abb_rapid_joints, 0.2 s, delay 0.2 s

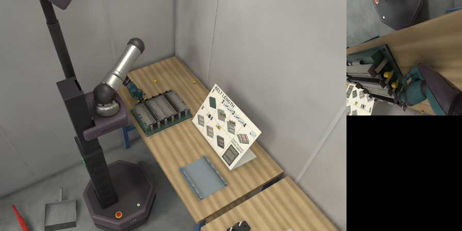R joints -36 78 34 94 -82 86 -5, 356 202 56, 57 -82 -1, -2 0 -100, 15, tips 15 26 125, 15 68 125, 7 43 74, -10 40 66, -22 39 59. Torso joints 825. Base. Camera -173 -1131 1488, 32 57 -75, 87 -49 1
MoveAbsJ [-36.0,78.1,33.6,94.5,-81.9,86.1,-5.3], vmax, fine, tool0;
g_MoveTo 14.8;
Set_thumb [15.0,25.8,124.6];
Set_index [15.1,68.0,125.2];
Set_middle [6.7,43.1,73.8];
Set_ring [-9.5,40.1,65.6];
Set_little [-21.7,38.9,59.4];
Set_torso [825.5];
Set_base [0.0,0.0,0.0];

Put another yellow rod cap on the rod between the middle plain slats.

MoveAbsJ [-23.4,70.4,41.4,96.2,-85.8,67.7,-4.6], vmax, fine, tool0;
g_MoveTo 14.6;
Set_thumb [14.9,25.9,124.6];
Set_index [15.1,67.4,125.2];
Set_middle [6.6,43.2,73.3];
Set_ring [-9.5,40.1,65.7];
Set_little [-21.5,38.8,59.4];
